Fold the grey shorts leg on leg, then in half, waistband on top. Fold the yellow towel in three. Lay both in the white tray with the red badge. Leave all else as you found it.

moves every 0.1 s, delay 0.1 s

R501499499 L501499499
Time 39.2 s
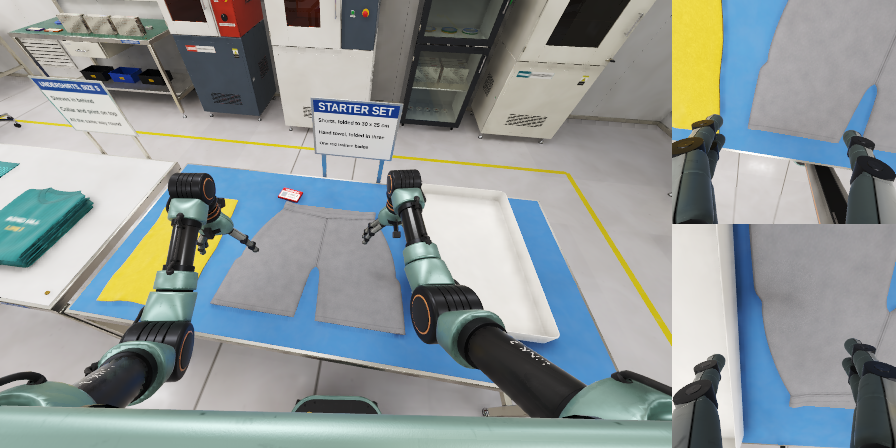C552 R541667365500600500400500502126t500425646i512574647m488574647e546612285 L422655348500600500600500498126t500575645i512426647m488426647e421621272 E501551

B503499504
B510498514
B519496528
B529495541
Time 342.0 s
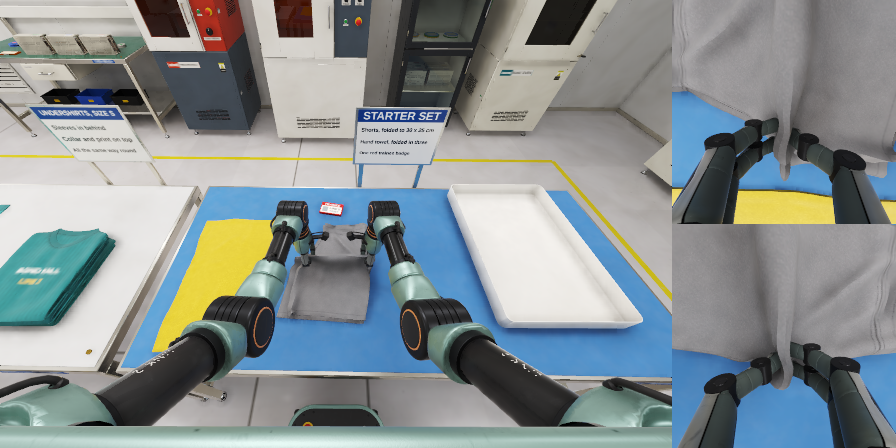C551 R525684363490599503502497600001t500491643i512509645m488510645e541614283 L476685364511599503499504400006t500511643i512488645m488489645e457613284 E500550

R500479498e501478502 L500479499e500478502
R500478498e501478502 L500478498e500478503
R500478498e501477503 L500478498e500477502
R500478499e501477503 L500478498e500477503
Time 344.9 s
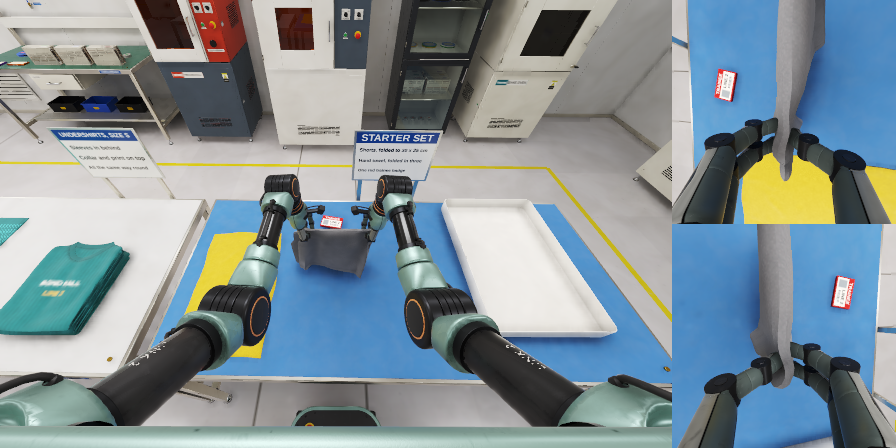C551 R525665378483597520501480598001t500491643i512509645m488510645e543610286 L477665379517597519499520402005t500511643i512488645m488489645e456609288 E500550

R500493519510500497500 L500492518511500502500
R500494517510500498500 L500494517511499502500t500483492
R500495515510501498500 L501495516510499503500
R500496514510501498500 L501496514510499503500
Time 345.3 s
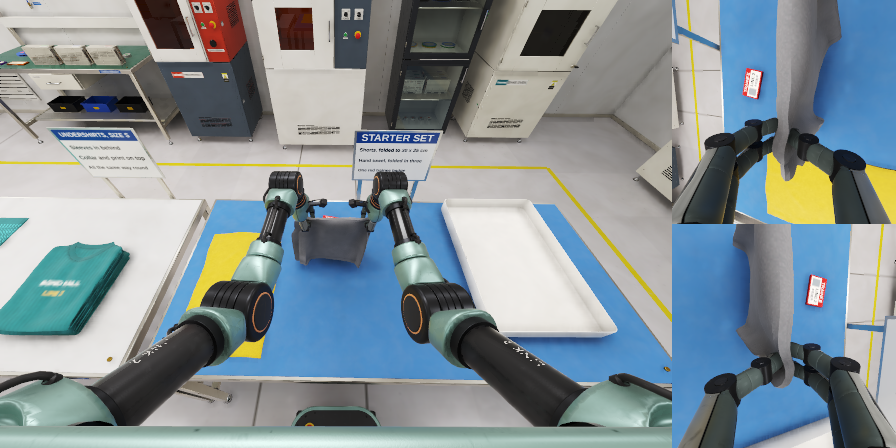C551 R525662387488593534501466594001t500491643i512509645m488510645e542609287 L477662388513593534499535406005t500511643i512488645m488489645e457608288 E500550

R500496514511501497500 L500496513510499502500
R500496513511501498500 L500497513510499501500m500515494
R500497512510501498500 L500497513511499502500
R500498511509501498500 L500498511510499502500
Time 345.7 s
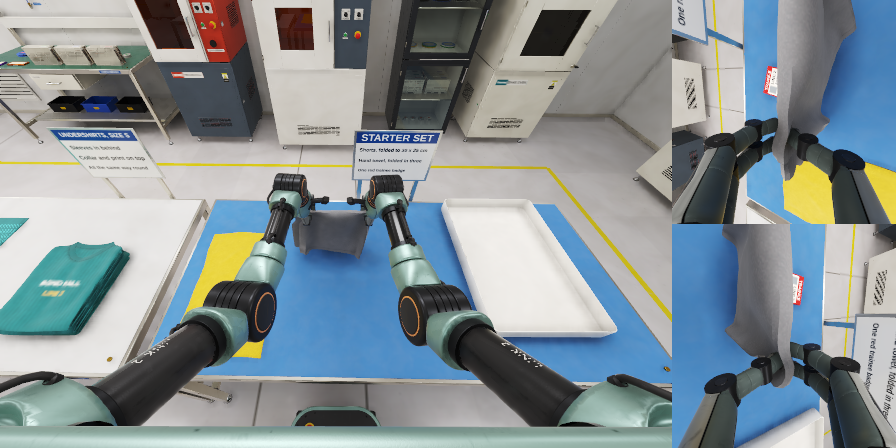C551 R525661393491588547501453588001t500491643i512509645m488510645e540610286 L477661394510588546499546411005t500510643i512488645m488488646e458608288 E500550

R500498510509501498500 L500497510509499501500
R500498508509501499500 L500497508509499501500
R500499507508501499500 L500498507508499501500i500515494
R500498506507501499500 L500498506507499501500t500483492
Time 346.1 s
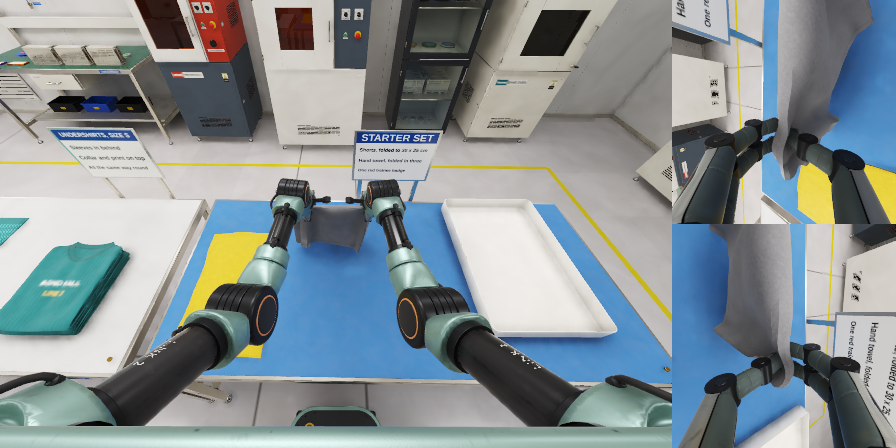C551 R525661399494581559501441581001t500491643i512509645m488510645e540611285 L477661400507581559499559419005t500510643i512488646m488488646e459609286 E500550

R500498505506501499500 L500498504506500501500
R500498501504500499500 L500499501m500516493
R500498499 L500498499502500500500
Lt500483491
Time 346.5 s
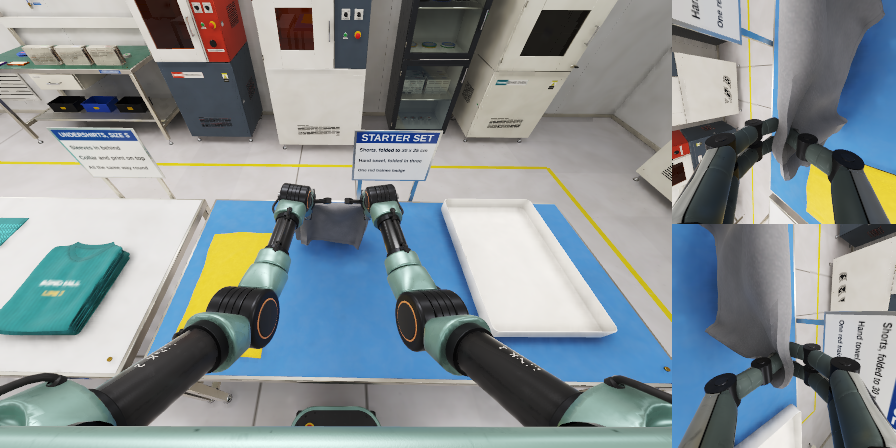C551 R525661402495576564501436576001t500491643i512509645m488510645e539611284 L477661402506577564499564423005t500510643i512488646m488488646e459610286 E500550

L500498498
hold
Lm500517493
L499498498i500516493
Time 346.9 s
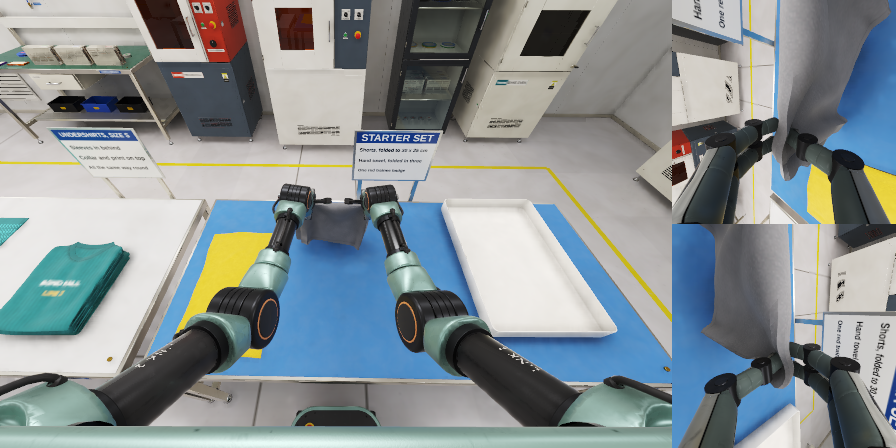C551 R525661402495576565501435576001t500491643i512509645m488510645e539611284 L477661402506576564499564424005t500510643i512488646m488488646e459610286 E500550

L499497498
hold
hold
hold
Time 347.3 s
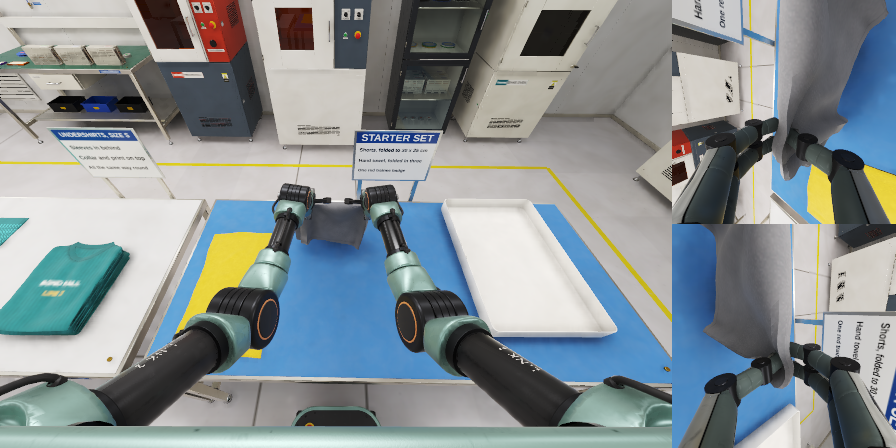C551 R525661402495576564501435576001t500491643i512509645m488510645e539611284 L477660402506576564499564424005t500510643i512488646m488488646e459610286 E500550

hold
hold
hold
hold
hold
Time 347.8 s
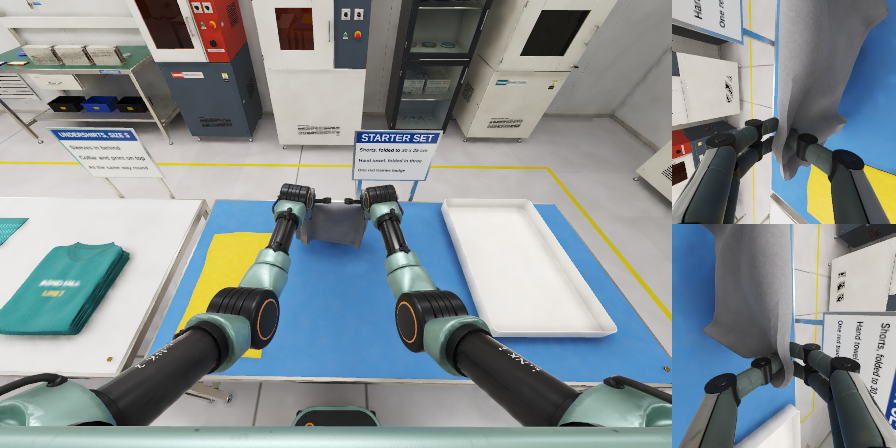C551 R525661402495576564501435576001t500491643i512509645m488510645e539611284 L477660402506576564499564424005t500510643i512488646m488488646e459610286 E500550

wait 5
R500499498 L499499498
R500502497 L499502497500500499500
R501506496499500500500 L499507495499501498500
R501510494499500501500 L500510494
R501511493499499501500 L499510493499501498500
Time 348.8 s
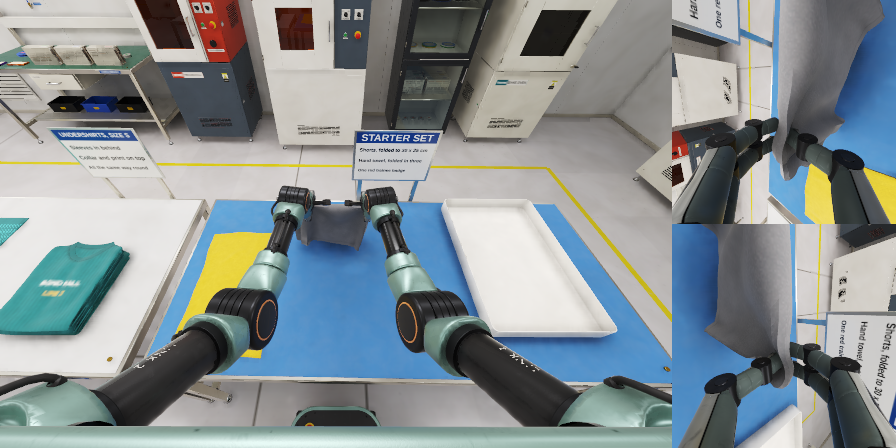C551 R525664401495577564501436577001t500491643i512509645m488510645e540612284 L477664401508577563499564423005t500510643i512488646m488488646e459611285 E500550

R500512491499499501500 L499511492499502498500
R500510491498499502500 L499511491498502498500
R500510489498498502500 L499511489498502498500
R500510489498498502500 L499510488498502497500
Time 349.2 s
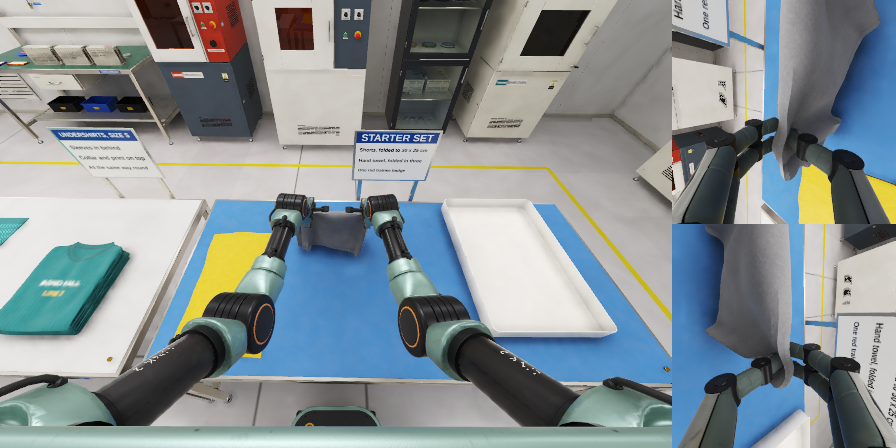C551 R525669397492578561501438579001t500491643i512509645m488510645e541614282 L477669398512578561499561421005t500510643i512488646m488488646e457613284 E500550

R501510487497498503500 L500509487497502497500
R501508486497498503500 L500509486497502497500
R501507486497498503500 L500507485497502497500
R500507484497498503500 L499507484497502497500
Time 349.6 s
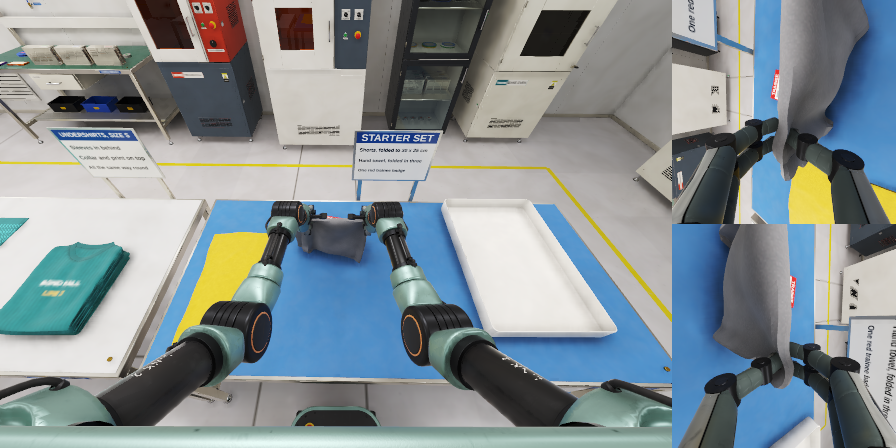C551 R525674392487581557501442582001t500491643i512509645m488510645e542616279 L477674393517580557499558418005t500510643i512488646m488488646e456616281 E500550

R500505485497498503500 L499505485497502498500
R500505485497498503500 L499504486497502498500
R500503488497499502500 L499503487497501498500
R500502489 L500502489498500499500
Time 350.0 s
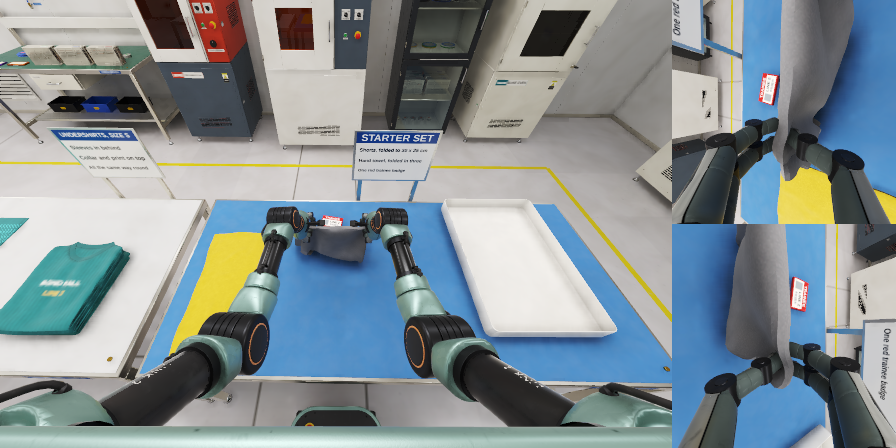C551 R525676387482582554501445584001t500491643i512509645m488510645e543619276 L476676388521582553499555416005t500510643i512488646m488488646e455618278 E500550

R500500493499500500500 L500501492
hold
hold
hold
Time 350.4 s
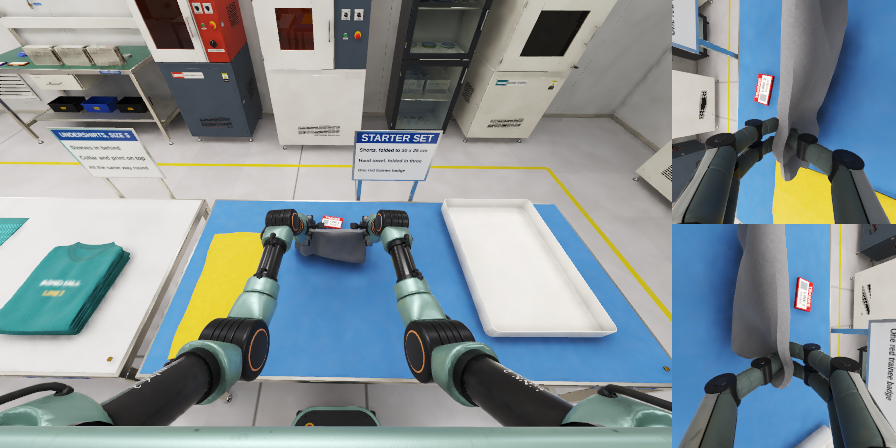C551 R525677385482583553501447585001t500491643i512509645m488510645e543620275 L477677386521583552499553415005t500510643i512488646m488488646e455619276 E500550

hold
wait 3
B497500500
B488500500
B474500499
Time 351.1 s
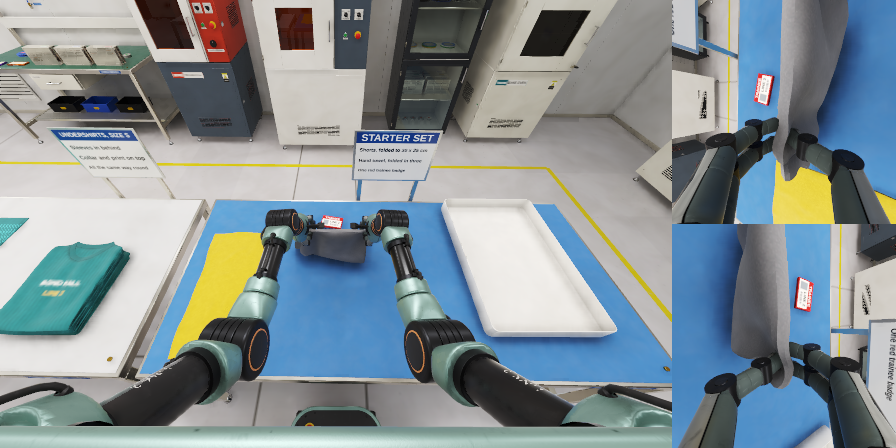C551 R525677385482583552502447585001t500491643i512509645m488510645e543620273 L476677385521583552499553415005t500510643i512488646m488488646e455619274 E500550

L500496495500500500500 B460500499
B449500499
B442501499
B439501498
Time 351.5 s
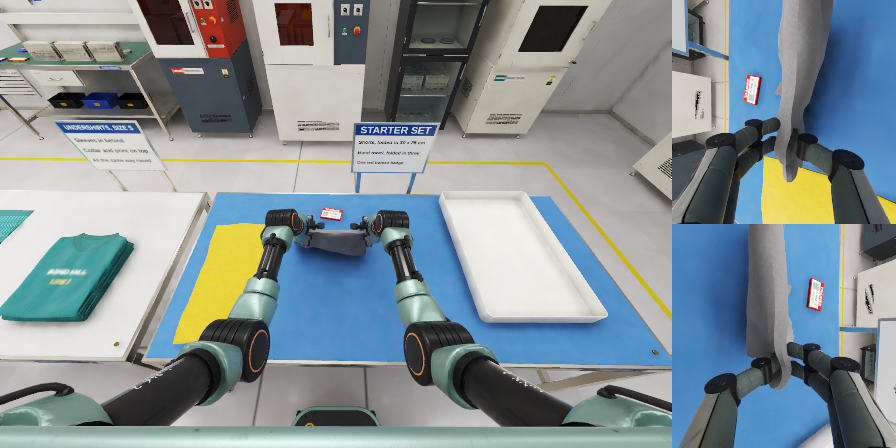C551 R525677383482583552501447585001t500491643i512509645m488510645e543620271 L476677384521583551499553415005t500510643i512488646m488488646e455619273 E500550

B441500498
B448500499
B457500499
B468500499
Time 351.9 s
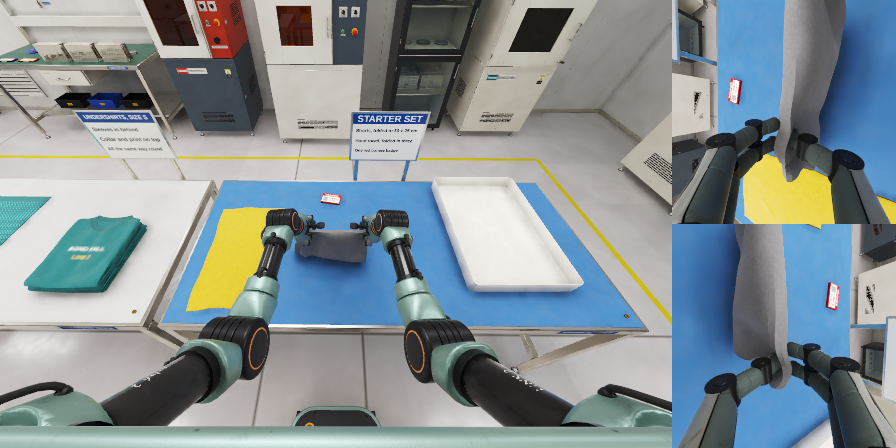C550 R525676386482583553501447584001t500491643i512509645m488510645e543620275 L477677387521583552499553415005t500510643i512488646m488488646e455619277 E500550

B482500499
hold
hold
hold
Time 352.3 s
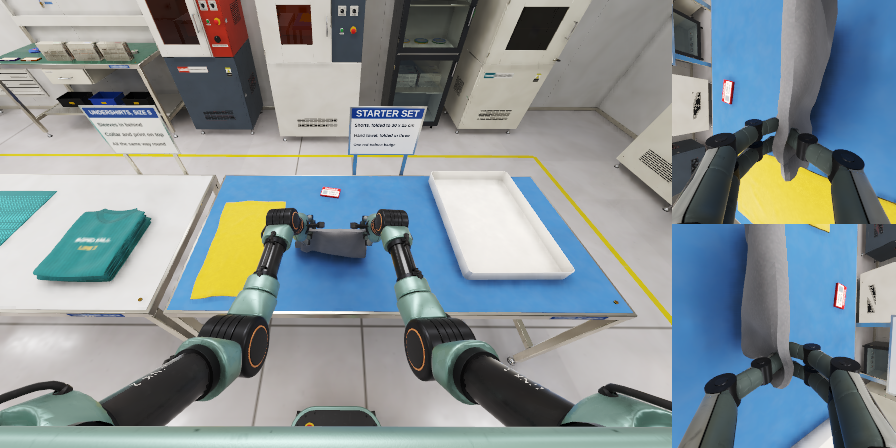C550 R525677386482583553502447584001t500491643i512509645m488510645e543620277 L476677387521583552499553415005t500510643i512488646m488488646e455619279 E500550

hold
L500496495
hold
hold
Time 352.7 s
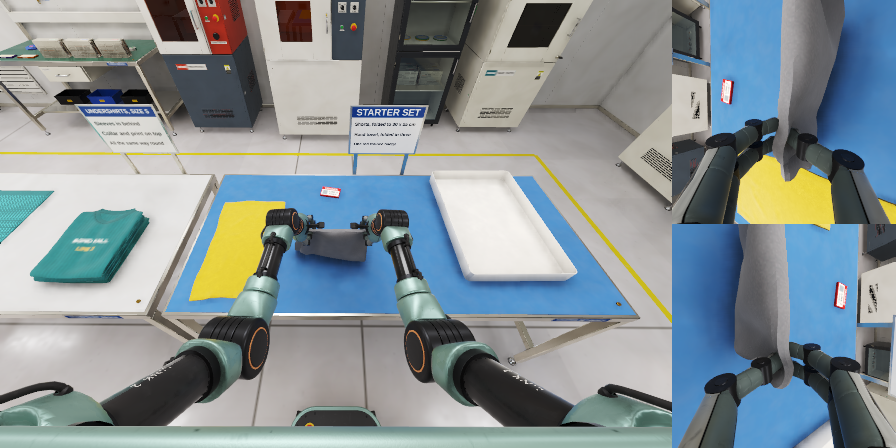C551 R525677385482583553502447585001t500491643i512509645m488510645e543620274 L476677385521583552499553415005t500510643i512488646m488488646e455619276 E500550

hold
hold
hold
hold
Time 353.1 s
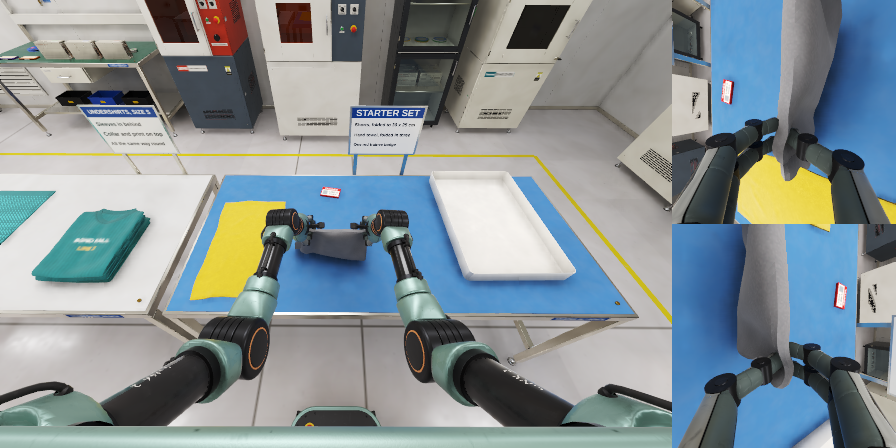C551 R525677385482583552501447585001t500491643i512509645m488510645e543620275 L477677386521583551499553415005t500510643i512488646m488488646e455619276 E500550

hold
L500498497
hold
hold
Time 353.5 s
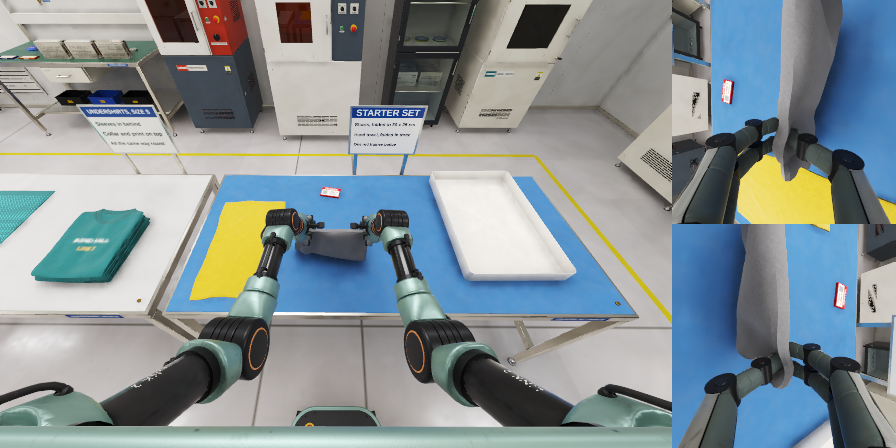C551 R525677385482583553502447585001t500491643i512509645m488510645e543620275 L477677386521583552499553415005t500510643i512488646m488488646e455619276 E500550

R500499499
hold
hold
hold
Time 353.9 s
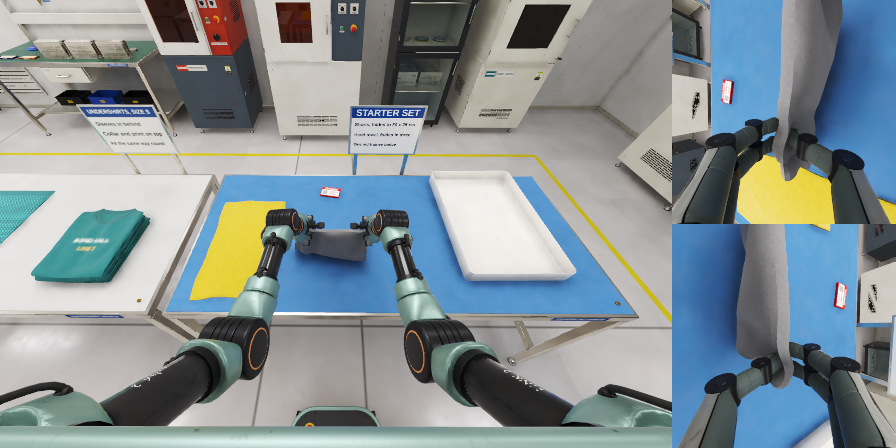C551 R525677385482583553502447585001t500491643i512509645m488510645e543620275 L477677386521583552499553415005t500510643i512488646m488488646e455619276 E500550

hold
R500501495500498502500 L499501495500503496500
R500503492500496504500 L499503491500505492500
R501504489501496504500 L499503489501504492500
R501503488501497503500 L499503488501503494500
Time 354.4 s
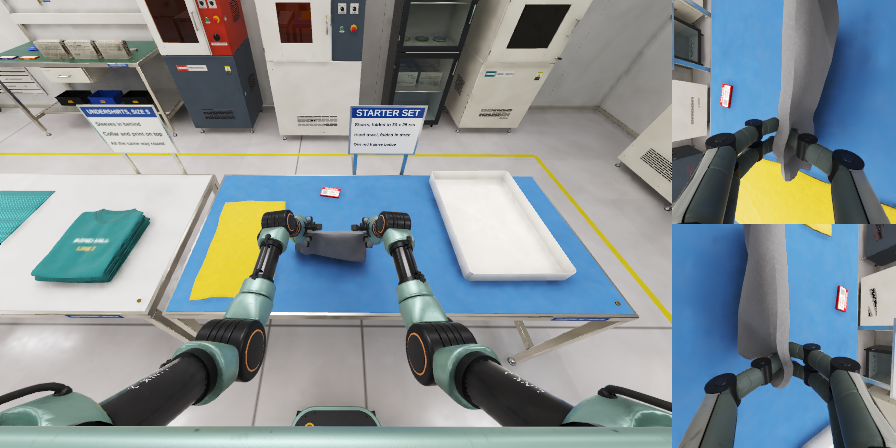C551 R525678383477582552500447585001t500491643i512509645m488510645e545622272 L476678383529581550499553415005t500510643i512488646m488488646e451621274 E500550

R501504487501498503500 L500504487501502496500
R501505487 L500506486501502497500
R501507486500499502500 L500506486501502498500
R500507486501499502500 L499506486501501498500
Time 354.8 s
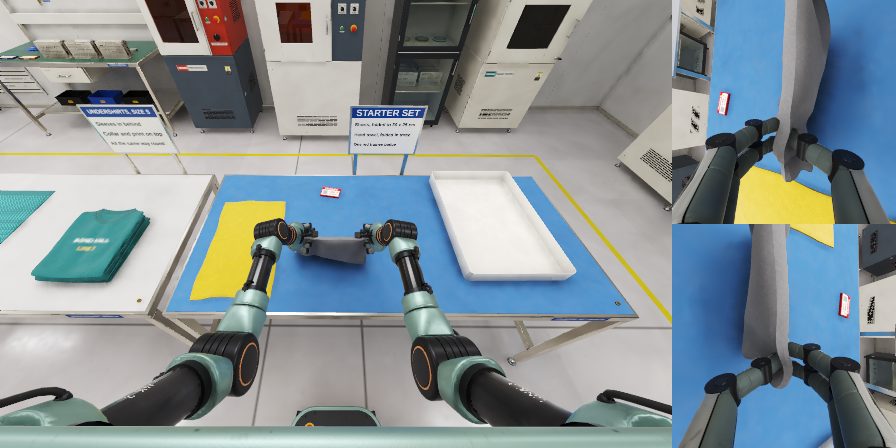C551 R525680379473581552500446584001t500491643i512509645m488510645e546624269 L477680379535579550500554416005t500510643i512488646m488488646e450624270 E500550

R500508486 L499508485
R500508485501499501500 L500508485501501499500
R500508484501499501500 L500508484502501499500
R501509483502500501500 L499509483
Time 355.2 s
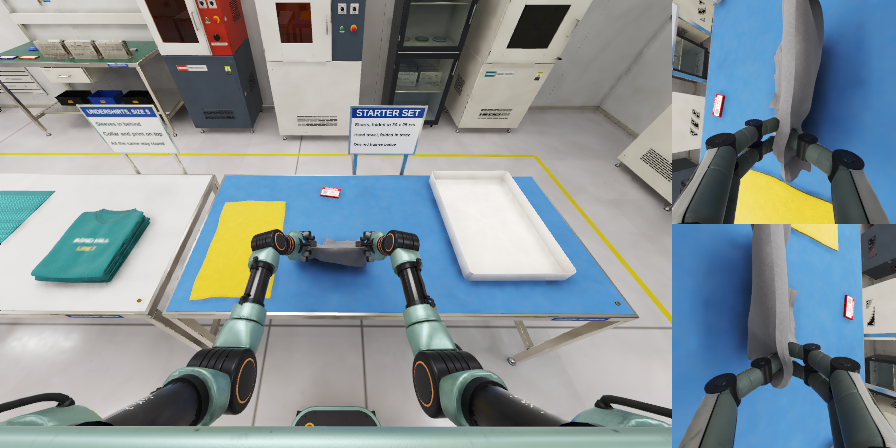C551 R525684373471580553500445584001t500491643i512509645m488510645e546627263 L477684373537578551500555416005t500510643i512488646m488488646e450626265 E500550

R501509484502500501500 L500509484501500499500
R500510484502499501500 L500509484502500499500
R500511484502499500500 L500511483503500500500
R501511483502500500500 L500511483503500500500
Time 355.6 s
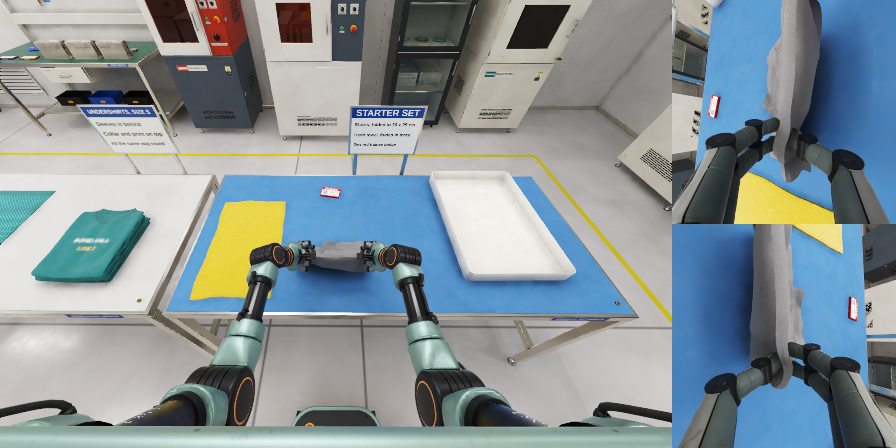C551 R525690366469578555500443582001t500491643i512509645m488510645e546630254 L476689366538576553500557418005t500510643i512488646m488488646e450630256 E500550

R500511483503500500500 L500511483502501499500
R500512483503500500500 L500512483503501499500
R500512483503500500500 L499512483503501499500
R500512483503500501500 L500512483503500499500
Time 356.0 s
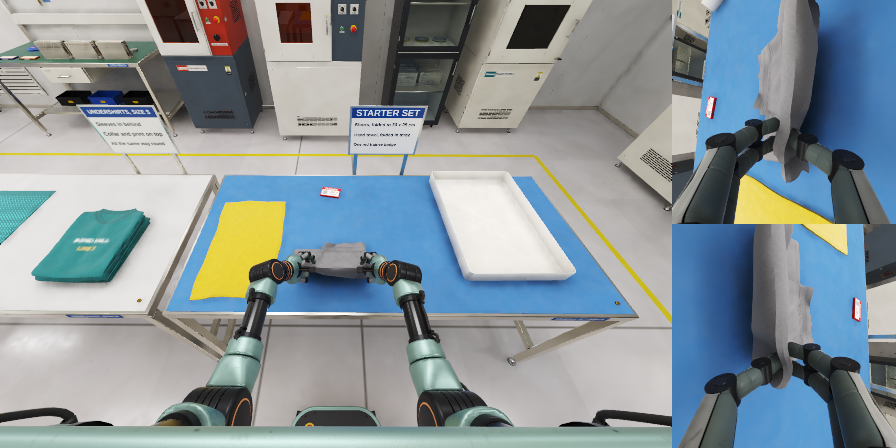C551 R525694360470576557500440580001t500491643i512509645m488510645e546631249 L476694360539574555500560420005t500510643i512488646m488488646e449631250 E500550

R500512483503500500500 L500512483503500500500
R501512483503500500500 L500512483503500500500
R500512483504500500500 L500512482503500500500
R500512482503500500500 L500512482503500500500
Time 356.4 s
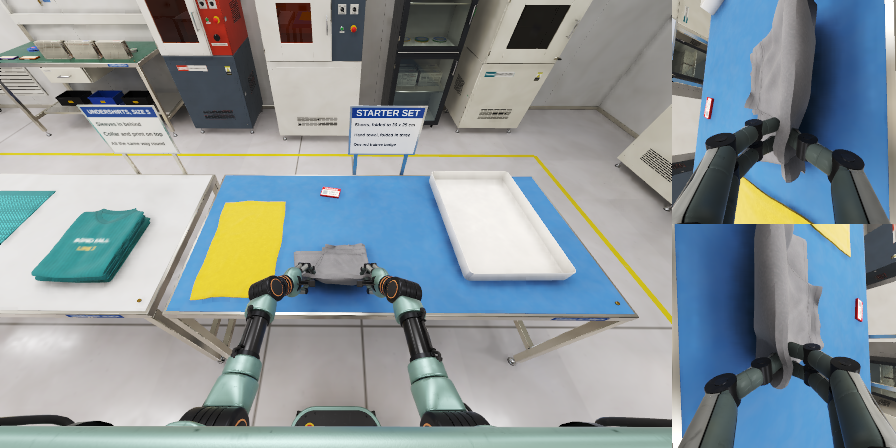C551 R525700353469574560500437577001t500491643i512509645m488510645e546632242 L476700353539571558500563423005t500510643i512488646m488488646e449632244 E500550

R500511483503500500500 L500511483504500500500
R501512483503500500500 L500512483503500500500
R501512483503500500500 L500512483503500500500
R500511484503500500500 L500512484503500501500
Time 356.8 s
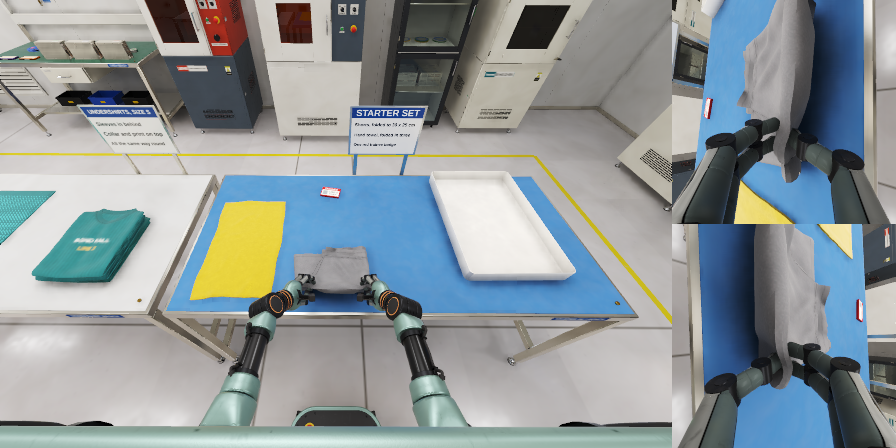C551 R525706346469571564500433574001t500491643i512509645m488510645e546633236 L476705347539569562500567426005t500510643i512488646m488488646e449633238 E500550

R500511484503500500500 L500511484503499501500
R500511484503500500500 L500510484503499500500
R500509485503500499500 L500509484503500500500
R500509485503501499500 L500509485503500500500
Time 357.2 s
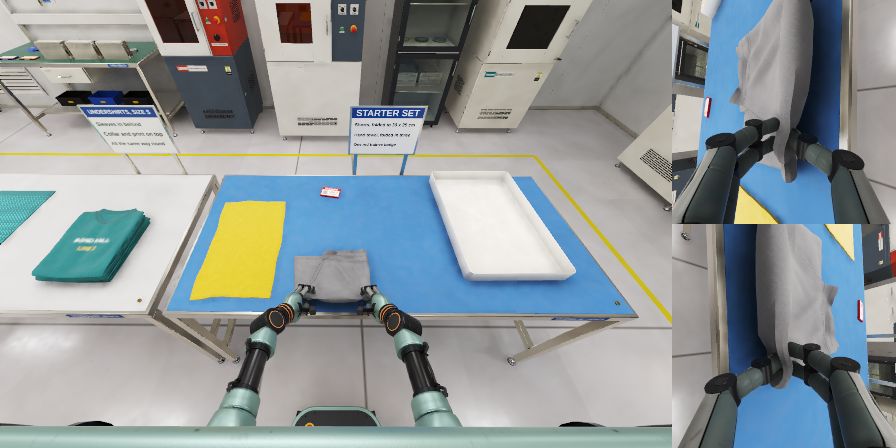C551 R525711339470567567500429571001t500491643i512509645m488510645e546633230 L476711339538566565500570429005t500510643i512488646m488488646e449633232 E500550

R500509485503501500500 L500509485503500500500
R500508486503500500500 L500508486503500500500
R500507486503500500500 L500506487503500500500
R500506487502500500500 L500506487503500500500
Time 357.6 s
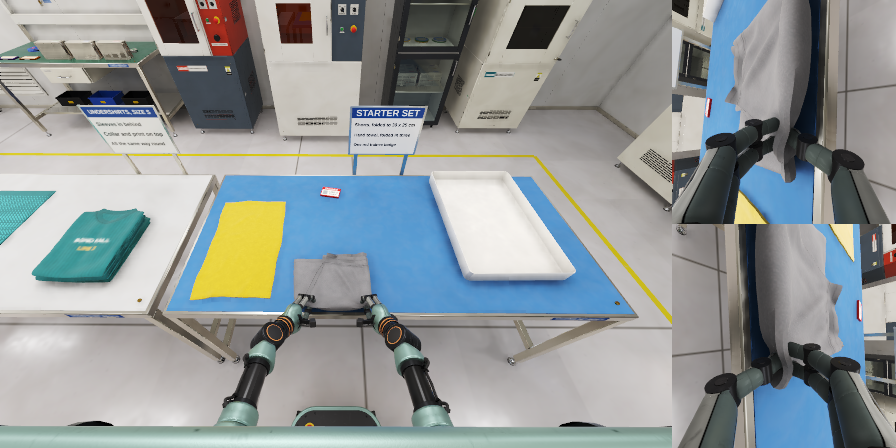C551 R525715333471565570500426568001t500492643i512509645m488510645e546633226 L476715334538563568500573432005t500510643i512488646m488488646e449633228 E500550

R500506488502500500500 L500506488
R500505489502500499500 L500505489502499501500
R500505489502501499500 L500505489502499501500
R500504491502501500500 L500504490502500500500
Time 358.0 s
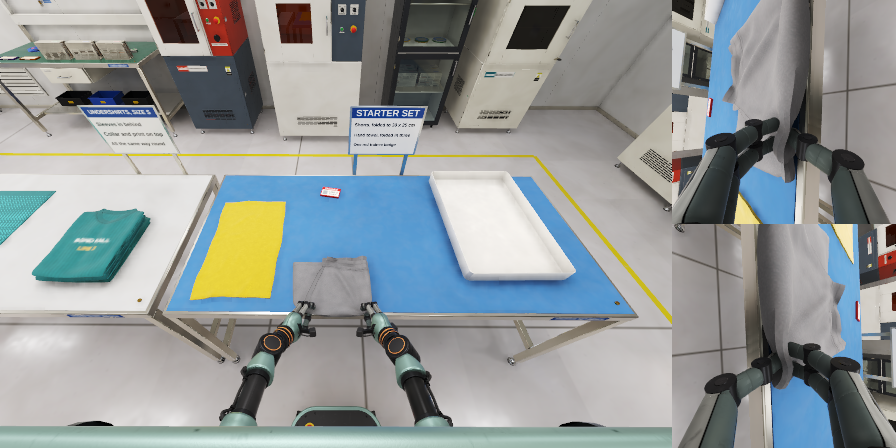C551 R525718329471563572500424565001t500492643i512509645m488510645e546632223 L476718329536561570500576435005t500509643i512488646m488488646e450633226 E500550

R500503493
hold
L500499499
hold
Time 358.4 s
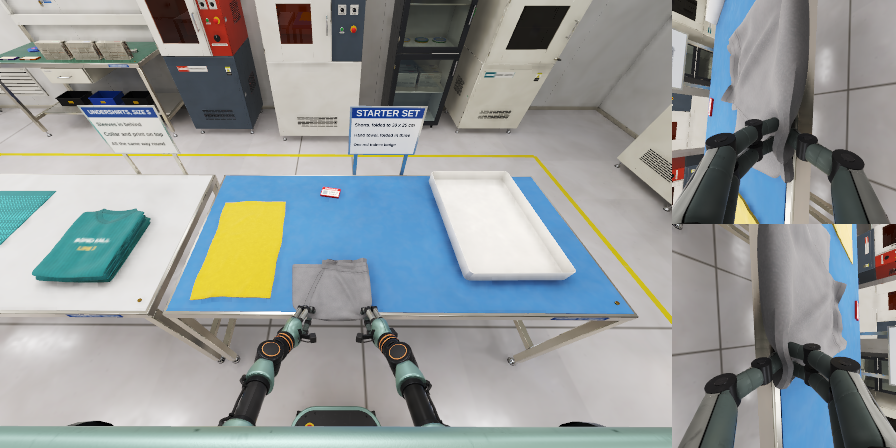C550 R525719327472562574500423564001t500492643i512509645m488510645e546632223 L476719327537560571500576436005t500509643i512488646m488488646e449633225 E500550

hold
hold
R500500496 L500500496
R500500493 L500500493
R500501491 L500500491
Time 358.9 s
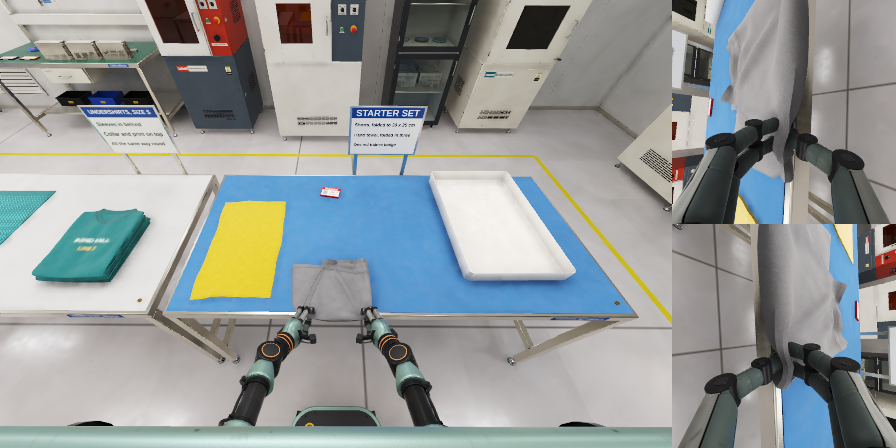C551 R525719326472562573500424564001t500492643i512509645m488510645e546632222 L476719326537560571500576435005t500510643i512488646m488488646e449633224 E500550

R500501491t500516492m500486494 L500500490
R500501491 L500501491
R500501491 L500501492
Rt500510495i500492497m500491497 L500500494t500488495i500511495m500512495
